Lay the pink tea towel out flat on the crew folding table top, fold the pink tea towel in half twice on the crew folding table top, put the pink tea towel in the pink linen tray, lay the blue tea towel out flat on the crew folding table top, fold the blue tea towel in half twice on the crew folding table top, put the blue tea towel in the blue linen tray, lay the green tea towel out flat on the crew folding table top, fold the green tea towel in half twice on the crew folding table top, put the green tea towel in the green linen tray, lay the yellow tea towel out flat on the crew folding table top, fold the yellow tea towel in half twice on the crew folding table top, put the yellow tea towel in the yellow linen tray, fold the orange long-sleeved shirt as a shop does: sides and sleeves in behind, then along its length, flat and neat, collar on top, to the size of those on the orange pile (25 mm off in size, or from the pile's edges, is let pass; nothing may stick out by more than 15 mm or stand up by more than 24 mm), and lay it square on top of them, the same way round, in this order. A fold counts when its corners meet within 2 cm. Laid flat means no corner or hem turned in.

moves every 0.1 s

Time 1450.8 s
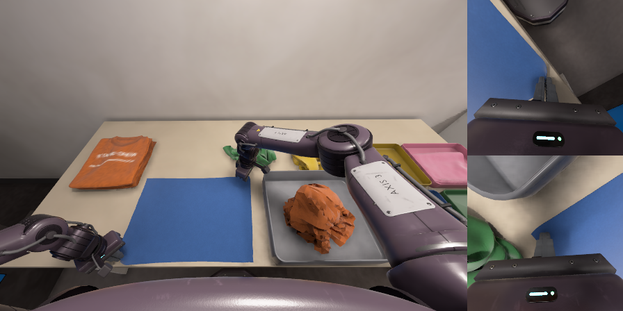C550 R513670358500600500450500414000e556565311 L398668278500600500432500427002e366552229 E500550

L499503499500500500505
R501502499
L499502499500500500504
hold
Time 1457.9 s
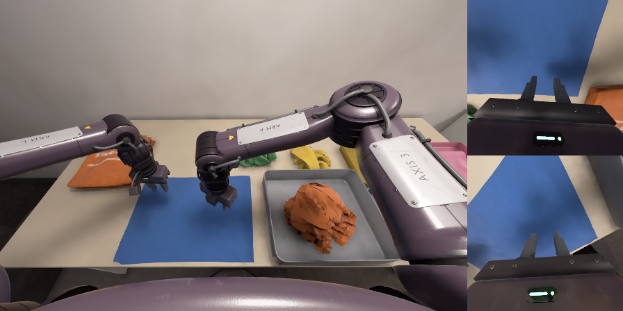C550 R487642315500600500585500447034e552543312 L429641330500600500400500504034e379550279 E500550

R487500485500483500500 L516501518500510500500
R486500486500483500500 L516501518500510500500
R487501485500483500500e495493499 L516502518500510499500
R487502485500483500500 L517502518501510499500
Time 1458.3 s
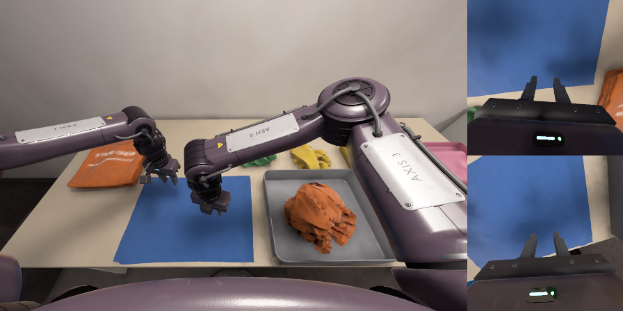C550 R481642308500600500597500474034e546542312 L438642339500600500402500521034e386550288 E500550

R487502484500482500500 L517502516501510500500e524490523
R488502484500482500500 L516501514500510500500e525489522
R489502484500483500500 L515501513500510500500e523494519
R489503483500483500500 L515504511500510500500
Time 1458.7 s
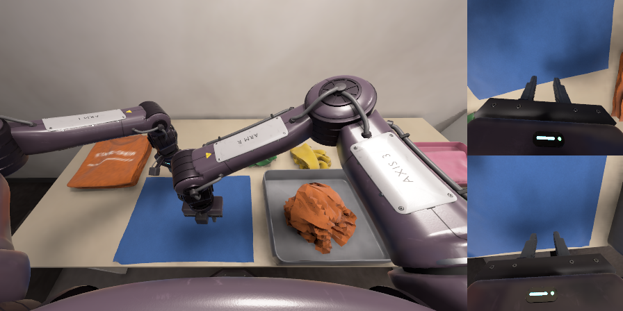C550 R477642301500600500600500501034e540541311 L445642346500600500407500536034e394547296 E500550

R489503483500483500500 L514504511501510500500
R489504483500482500500 L514504510501509500500
R489504483500482500500e497502500 L514503510500509500500
R489504483500483500500 L515502510500510500500
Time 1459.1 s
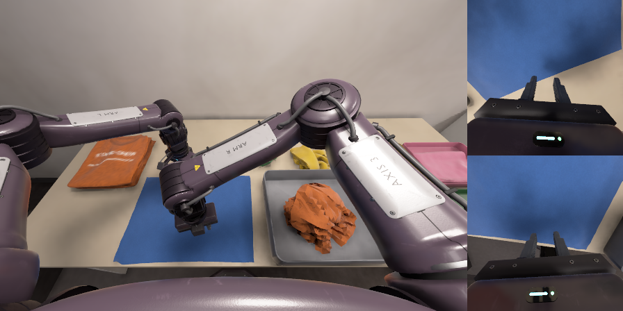C550 R472644294500600500596500528034e534542309 L452644351500600500413500549034e401548301 E500550

R489504483500483500500 L516503511500510500500
R489504483500482500500 L516504510500509499500
R490503483500482500500 L515503511500509499500
R490503483500483500500 L515503511501510500500
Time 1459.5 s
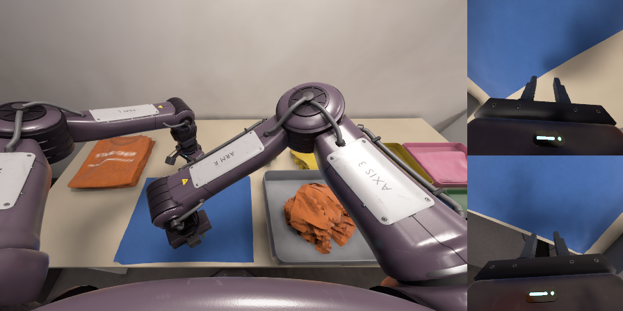C550 R468645286500600500585500553034e528542307 L459645356500600500421500561034e410548305 E500550

R490503484500484500500 L515503510501509500500
R490503486500485500500e497500499 L514503509500508500500
R492502489500488500500e501505501 L509503507500507500500
R494502492500492500500e506506503 L505502504500505500500
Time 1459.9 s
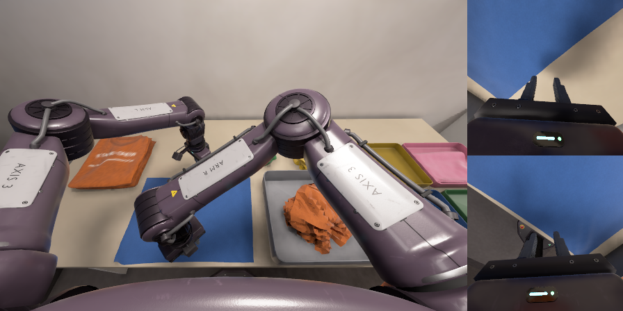C550 R465646281500600500572500569034e523543306 L464647360500600500429500570034e417549308 E500550

Re507504503
R498501498
L499500499
hold
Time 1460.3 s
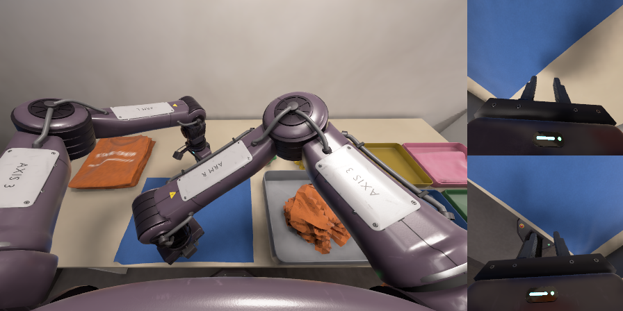C550 R465646280500600500571500570034e522545306 L465647361500600500429500571034e418549309 E500550

hold
hold
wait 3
Re510502504
Re513512506
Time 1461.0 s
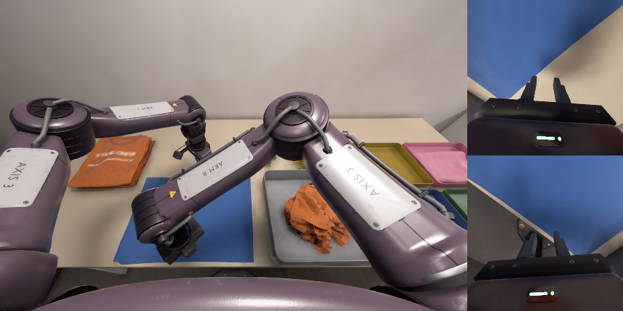C550 R465645280500600500571500570034e523544306 L465646360500600500429500571034e418548309 E500550

Re516522508
Re515524506 L499500499
Re516525505
Re513516504
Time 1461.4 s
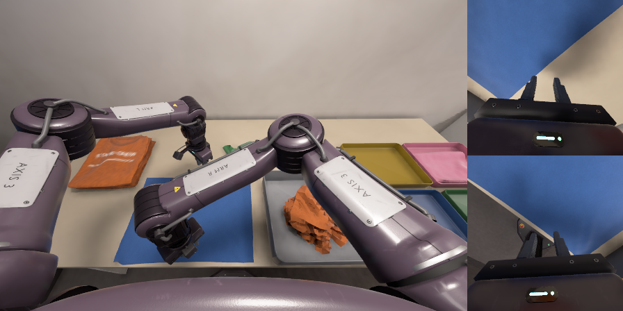C550 R465646280500600499571501570034e526556307 L465646360500600500429500571034e418549309 E500550

hold
hold
hold
hold
B500501500
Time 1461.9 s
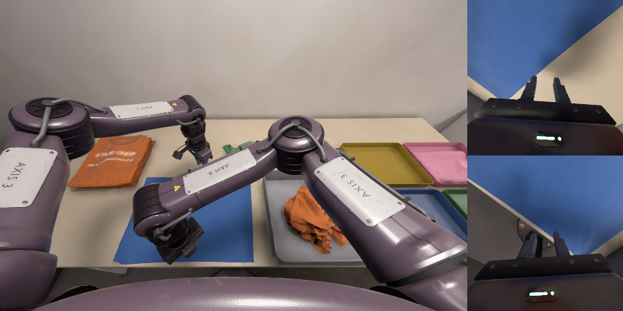C550 R465645280500600500571500570034e526557307 L465646360500600500429500571034e418549309 E500550

B500506500
B499515500
B499526500
L495501499 B499536499
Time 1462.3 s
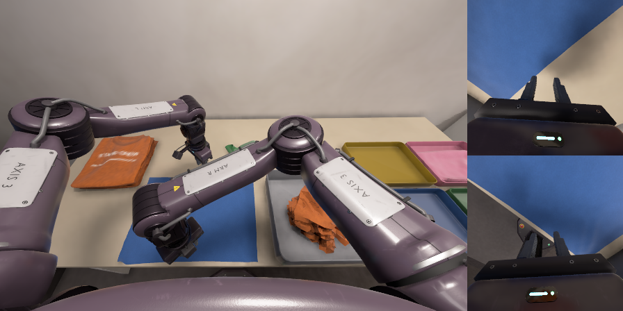C550 R464645280499600500571501570034e524557307 L464646361500600500429500571034e416549309 E500550

B499544499
B498550499
B498554500
B498560500
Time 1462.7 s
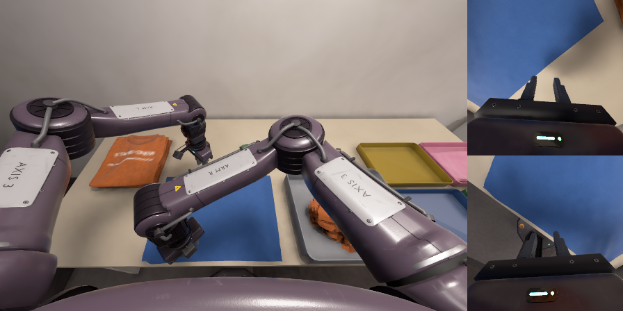C550 R467646280500600500571500570034e530557307 L467646360501600500429501571034e422549308 E500550

B498559499
B498556499
B498552499
B499547499
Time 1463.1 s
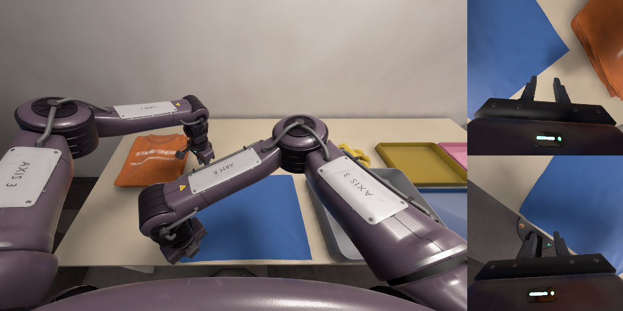C550 R468646280500600500571500570034e532557308 L468646360500600500429500571034e424549309 E500550

B499541500
B499534500
B499525500
B499514499
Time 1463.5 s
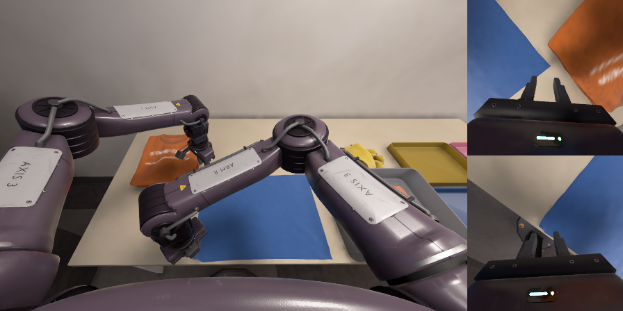C550 R469646280500600500571500570034e533557308 L469646360500600500429501571034e425549309 E500550

hold
hold
hold
hold
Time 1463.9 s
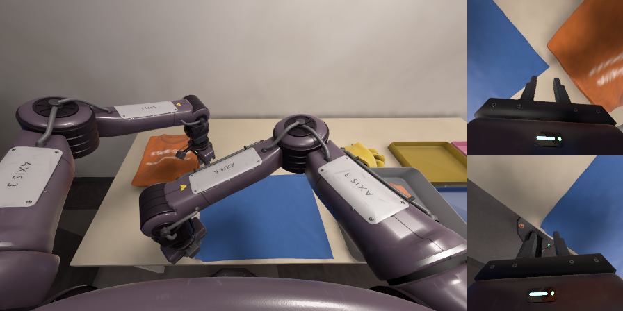C550 R468646280500600500571500570034e532557308 L468646360500600500429500571034e423549309 E500550

hold
hold
hold
hold
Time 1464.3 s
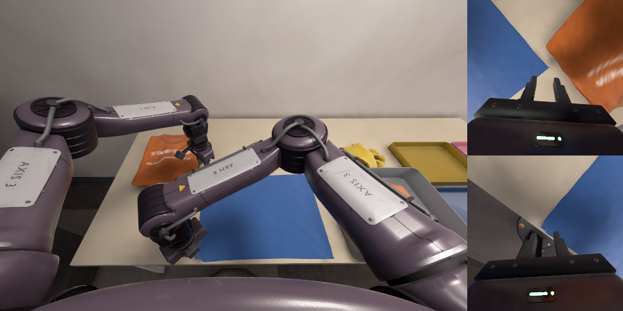C550 R468646280500600500571500570034e532557308 L468646360500600500429500571034e423549309 E500550

hold
hold
R501503498 L500502499
R501506497e499495500 L500505498
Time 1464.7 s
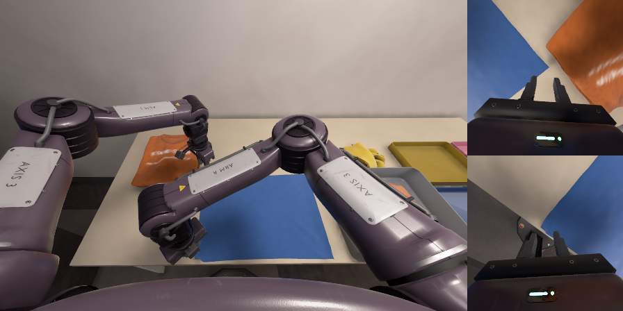C550 R468646280500600500571500570034e532557307 L468646360500600500429500571034e423549309 E500550

R501512497e497497499 L500511498
R501517497 L500517499
R501520496 L500520499
R502521495 L500521498
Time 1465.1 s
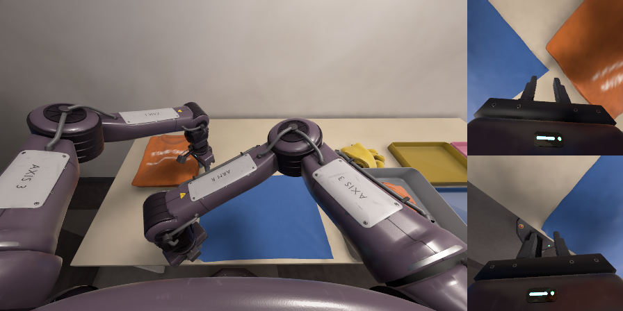C550 R468652279500600500571500570034e530559307 L468652360500600500429500571034e425553309 E500550

R502522495 L500521498
R502523496501499500500 L500521498501500500504
R501522496 L501520499
R501520496 L501518499
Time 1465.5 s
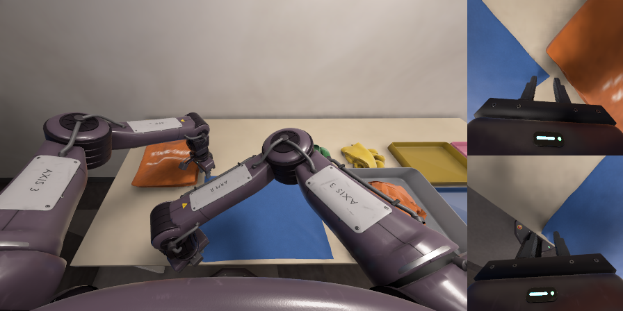C550 R468663277500600500571499571034e528564305 L467662360500600500429500571034e426558309 E500550

R501516497500500501500 L501514499
R501512498 L500512499
R501509499 L501509499500500500497
R501508499e503508500 L501507499
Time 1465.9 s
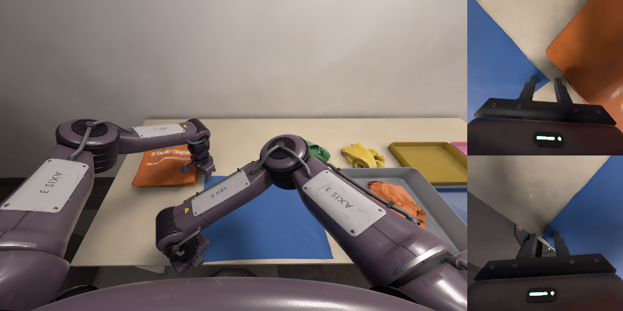C550 R468668277500600500571500571034e528567304 L467668360500600500429500571038e428561309 E500550

R501505499e505510500 L501505498
R501505499e505509500
hold
L500503499
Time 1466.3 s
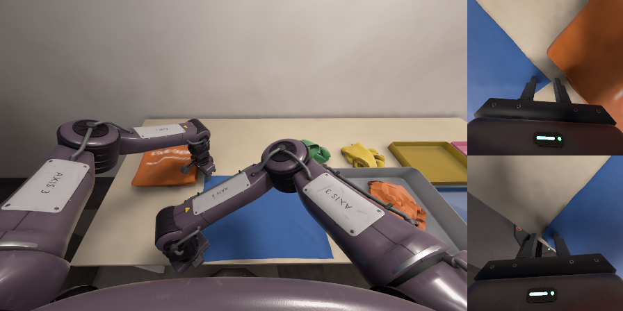C550 R468668277500600501571499571034e529570304 L468668360500600500429500571035e428561310 E500550

hold
hold
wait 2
R501505499499500500496 L500503499500500501495
hold
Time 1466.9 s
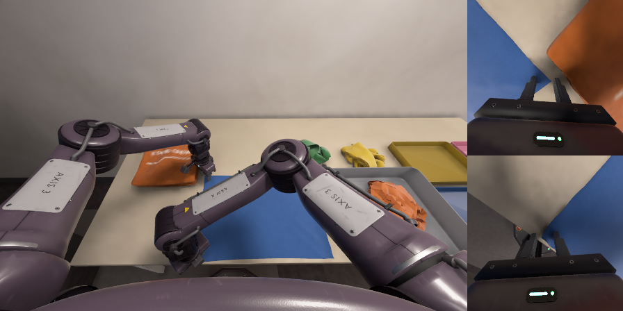C550 R468668277501600501571499571034e529570304 L468668360500600499429501571035e428561310 E500550

hold
R501505499499500501506 L500503499500500500505
hold
R500505498499500501514
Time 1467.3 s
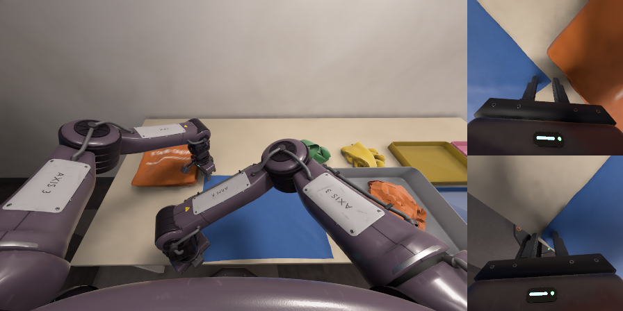C550 R468668277500600501571499571030e529570304 L468668360501600499429501571030e428561310 E500550

R501505499500500501495 L500503499501499501494
hold
R502505500499500500490 L501503498500500500495
R502505501 L501503498500500500500
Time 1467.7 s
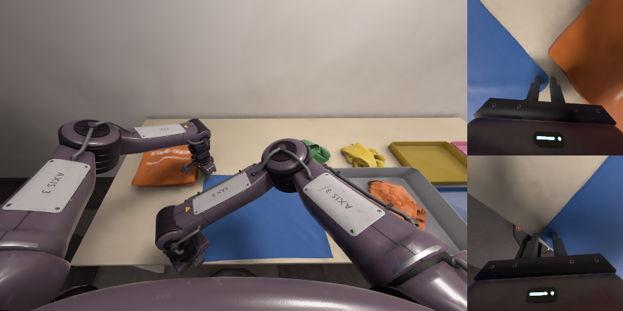C550 R469668278501600501571499571021e529570304 L468668360501600499429501570019e428561310 E500550

R502505501499500501488 L501502498500500501495
R502505499 L502502497
R502505499499500501494 L502502498501500500495
R502505500 L502503497
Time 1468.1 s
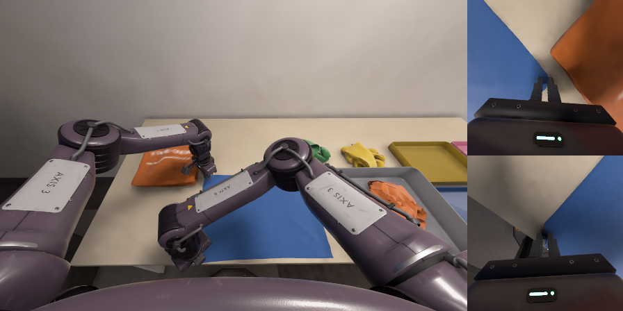C550 R469668278500600501570500571010e530570305 L469668359500600500429500571009e428561310 E500550

R502504499499500500497 L501503498500500500497
R502504500 L502503498
R502504500 L502503498500500501495
R503504500 L502503497
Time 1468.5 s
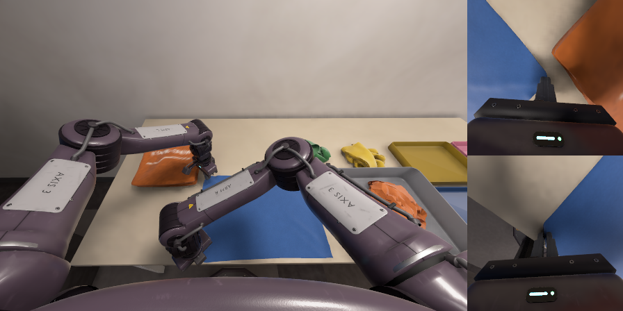C550 R470668279500600500570500571005e531569305 L469668359500600500429500571000e429561310 E500550

R503504501500500500495 L502503497
R504504501 L502503497
hold
hold
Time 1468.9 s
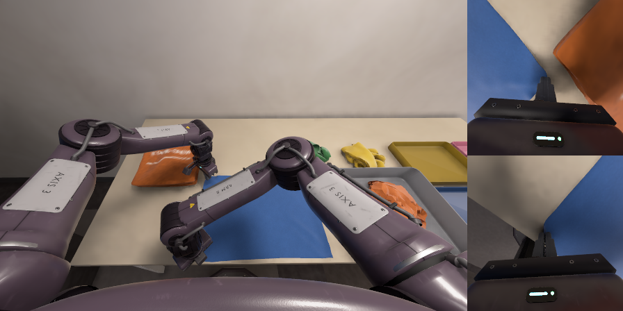C550 R470668279500600500570500571002e532569305 L470668358500600500429500571000e429561310 E500550

L501503497500500500500
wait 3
L501502498
L501501498
L501497498
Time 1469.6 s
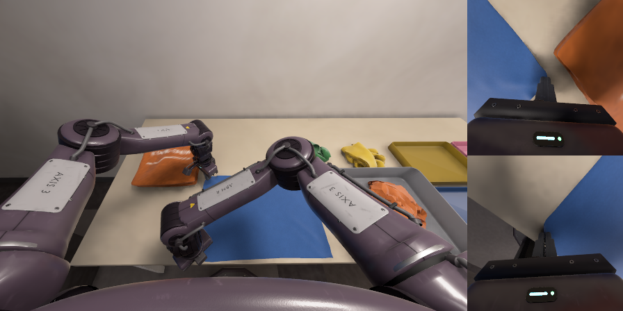C550 R470668279500600500570500571002e532569305 L470667358500600500429500571000e428561310 E500550

L500492499500500500517
L498487502
L497484503500500500535
L497483503
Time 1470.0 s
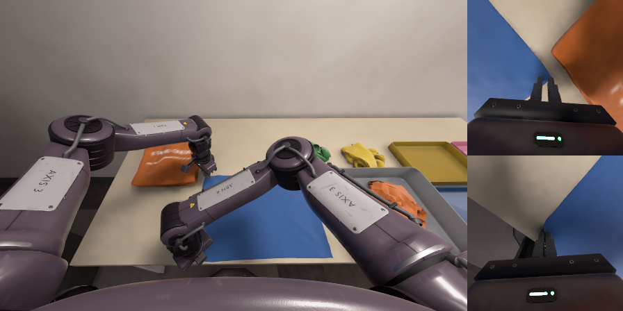C550 R470668279500600500570500571002e532569305 L469662359500600500429500571017e426558310 E500550

L497484503500500500518
L498488502
L500493500
hold
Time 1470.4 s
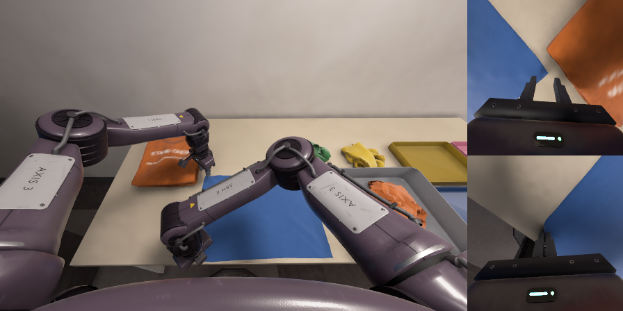C550 R470668279500600500570500571002e532569305 L468657360500600500429500571035e425555309 E500550

hold
hold
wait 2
L502501500
hold
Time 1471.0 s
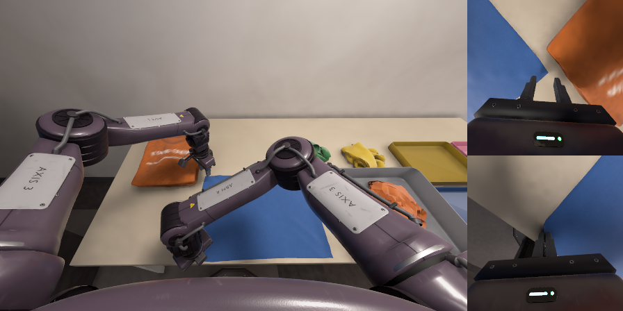C550 R470668279500600500570500571002e532569305 L468657360500600500429500571035e425555310 E500550

L502500499
hold
hold
L501502499
L501505499
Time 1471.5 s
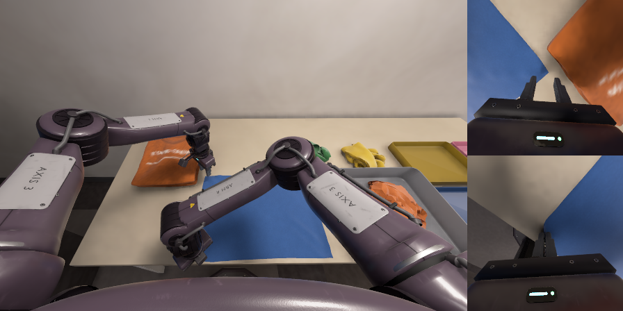C550 R470668279500600500570500571002e532569305 L468657360500600500429500571035e425555310 E500550

L502511498501500501500
L502516498
L501518498501500501500
L501516498
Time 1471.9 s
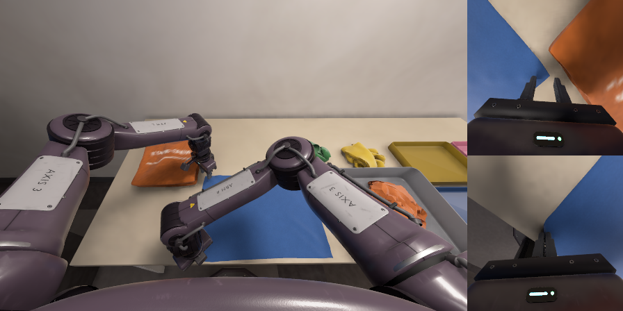C550 R470668279500600500570500571002e532569305 L469663360499600501429499571035e427558310 E500550

L501513498501500501500
L501511498
L501508500
L501506500
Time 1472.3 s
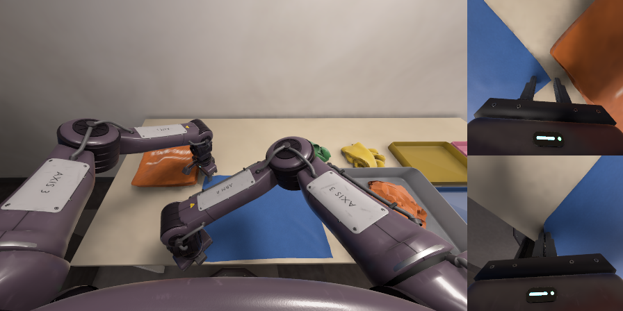C550 R470668279500600500570500571002e532569305 L469667359498600502429498571035e429561310 E500550

L500504499
L500504499
hold
hold
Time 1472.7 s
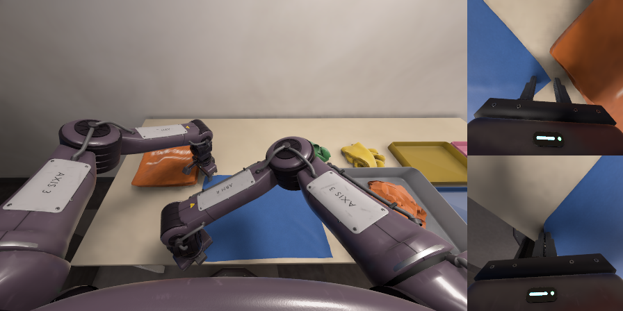C550 R470668279500600500570500571002e532569306 L469667360498600502429498571035e429561310 E500550

L500504498500500500495
hold
hold
L500504499500500501505
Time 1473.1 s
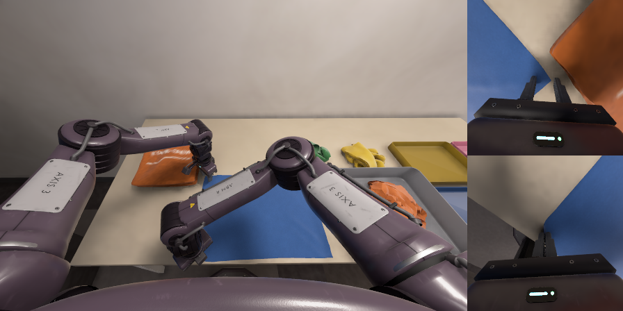C550 R470668279500600500570500571002e532569306 L469667360499600501429498571033e428561310 E500550

hold
hold
L500504499501499501494
L500504498
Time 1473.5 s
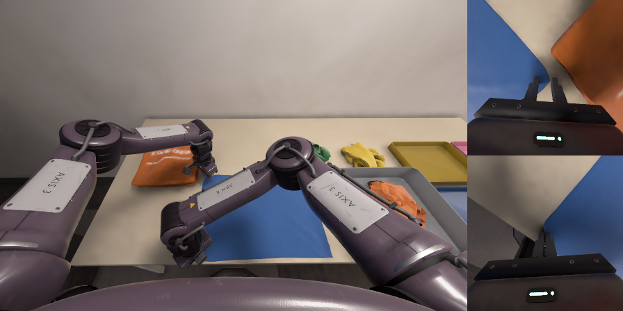C550 R470668279500600500570500571002e532569306 L469667360498600502429498570025e429561310 E500550

L500504498500500500495
L500504497500500500500
L500504498501500501495
L501504497
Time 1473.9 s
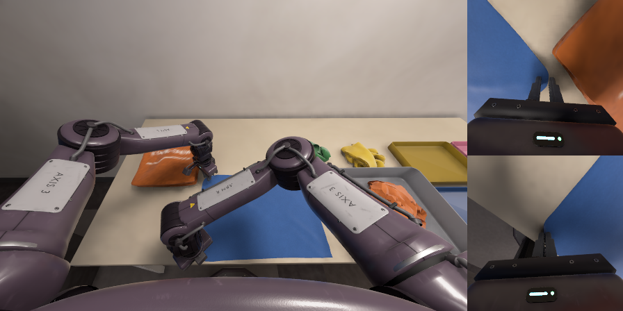C550 R470668279500600500570500571002e532569306 L469668359499600502429498571015e428561310 E500550

L501504498500500501494
L501505498
L500504499500500501497
L501504498
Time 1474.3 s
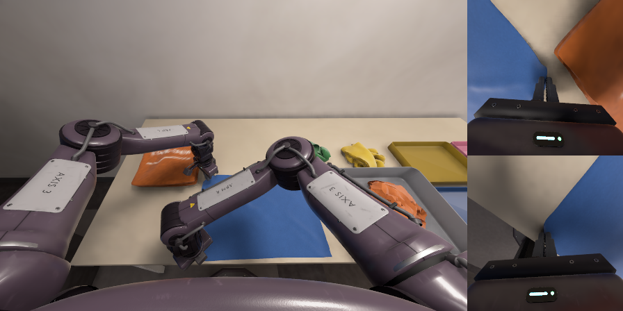C550 R470668279500600500570500571002e531569306 L470668359498600501429498571004e429561310 E500550

L500504498501499500495
L501504498
L501504498
L502505497
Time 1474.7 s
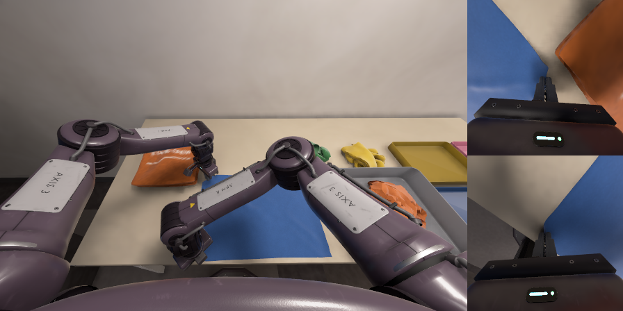C550 R470668279500600500570500571002e532569306 L470668358499600502429497570002e428561310 E500550

hold
hold
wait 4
R502503499500501501500 L502503498499500501500
R503500499500502501500 L502500499499499501500
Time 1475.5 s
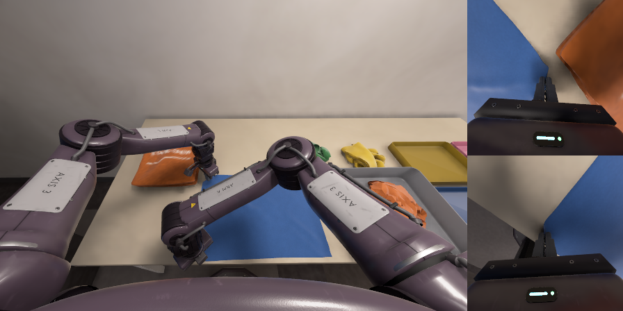C550 R470668279499600500571500570002e532569306 L471667358498600501429497570002e429561310 E500550

R504496499501504502500 L503495499499496501500
R503491500502506503500 L504490500499494502500
R503486499502507504500 L505486500498493503500
R504485499501508504500 L505485500499492503500
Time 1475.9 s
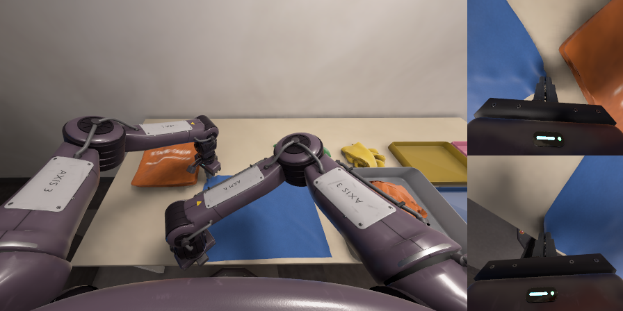C550 R472663279495600503577502564002e536568307 L472663358495600499423497563001e431560310 E500550

R505486500501510504500 L505486500500490503500
R504486499500513504500 L505486500500487503500
R505487499500515504500 L505486500500485504500
R506487499500516504500e512489505 L506486500501484504500e516489503
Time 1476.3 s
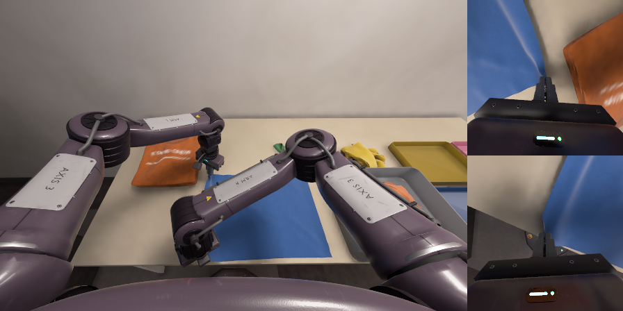C550 R473656279489599505588507547002e541567309 L474656358490599497412493546001e435558311 E500550

R506487499500516504500e510483505 L507486500501484504500e517486503
R506487498499516504500e511487504 L506486500501484504500e518487502
R505487498499516504500e513493503 L506487500502483504500e517488502
R505487498500517504500e511489505 L506487499502483504500e516488501
